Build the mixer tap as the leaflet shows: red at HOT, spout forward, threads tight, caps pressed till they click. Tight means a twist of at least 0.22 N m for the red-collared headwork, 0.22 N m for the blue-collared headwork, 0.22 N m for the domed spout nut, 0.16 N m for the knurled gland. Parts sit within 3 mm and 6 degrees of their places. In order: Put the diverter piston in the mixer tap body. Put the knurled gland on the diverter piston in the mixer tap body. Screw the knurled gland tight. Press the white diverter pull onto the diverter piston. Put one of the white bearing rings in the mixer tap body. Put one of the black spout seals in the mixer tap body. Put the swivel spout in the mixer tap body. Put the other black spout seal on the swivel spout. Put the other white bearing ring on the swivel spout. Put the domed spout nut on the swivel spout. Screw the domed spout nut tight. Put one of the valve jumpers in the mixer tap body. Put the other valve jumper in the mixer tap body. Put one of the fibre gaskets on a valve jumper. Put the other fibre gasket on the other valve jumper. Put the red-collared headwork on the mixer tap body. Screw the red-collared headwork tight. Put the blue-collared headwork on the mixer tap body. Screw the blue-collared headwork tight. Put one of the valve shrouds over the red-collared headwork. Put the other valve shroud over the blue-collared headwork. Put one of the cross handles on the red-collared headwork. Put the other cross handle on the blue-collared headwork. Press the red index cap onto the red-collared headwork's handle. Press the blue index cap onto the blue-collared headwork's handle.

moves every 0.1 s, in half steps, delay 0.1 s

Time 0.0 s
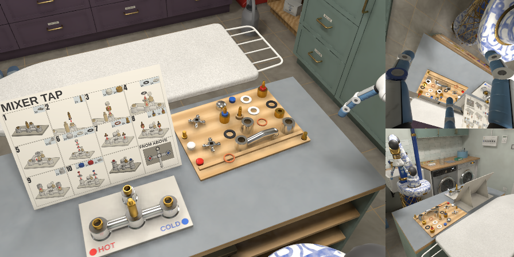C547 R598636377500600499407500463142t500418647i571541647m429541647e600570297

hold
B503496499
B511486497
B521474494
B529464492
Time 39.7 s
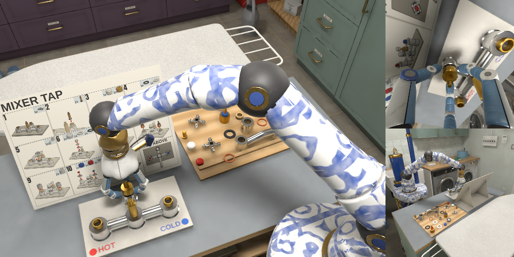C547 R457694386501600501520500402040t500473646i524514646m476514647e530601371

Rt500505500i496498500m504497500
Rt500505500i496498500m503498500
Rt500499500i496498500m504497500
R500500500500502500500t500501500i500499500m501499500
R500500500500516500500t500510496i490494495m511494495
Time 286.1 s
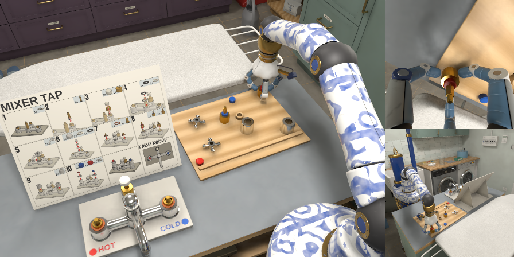C547 R560708488501600500410501457035t500474632i522513632m478513632e578621412

Rt500500501i500500501m504498500
Rt500501499i497498498m503498498
Rt500506496i489494493m509494494
Rt500509494i486492490m512493491
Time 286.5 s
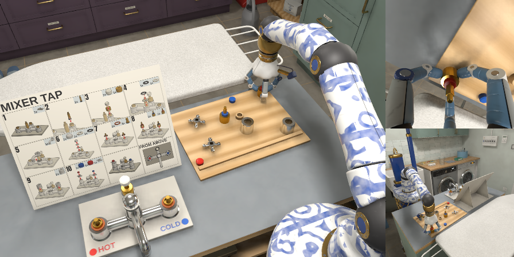C547 R560708488501600500410501457030t500476633i520512633m481511632e578621412

Ri487493492
Rt500508496i488494493m511494493
R500496500
R500494500
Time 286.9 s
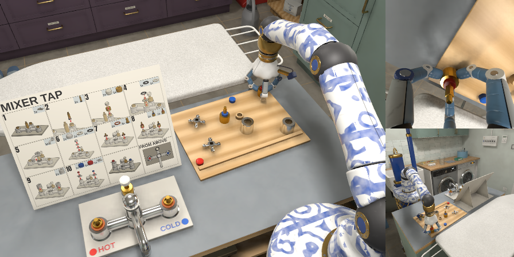C547 R560708488501600500410501457028t500477632i519511631m482511631e578621412

R500490500
R499486498
R499480498
R500474500
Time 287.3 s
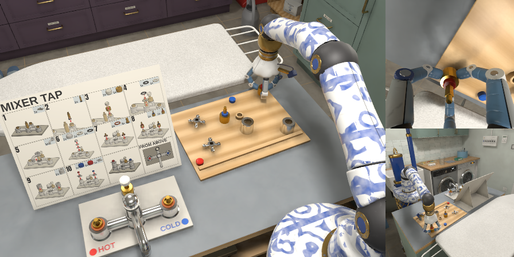C547 R560706488501600500410501457028t500477632i519511632m482511631e578621412

R500474500t500509495i487493492m513493492
R502476499t500510494i485492490m514492491
R502482499t500512493i483491489m516491489
R500490500
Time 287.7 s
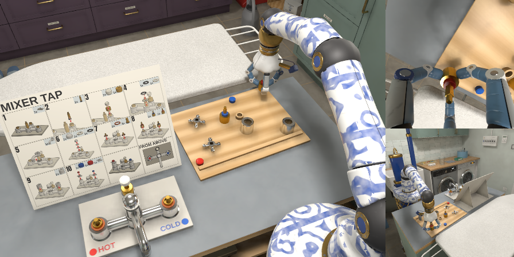C547 R560701488501600500410501457028t500478631i519511631m482511631e578618411

hold
R500498500m515490489
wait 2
R494482492500498500500
R485464483500496500500
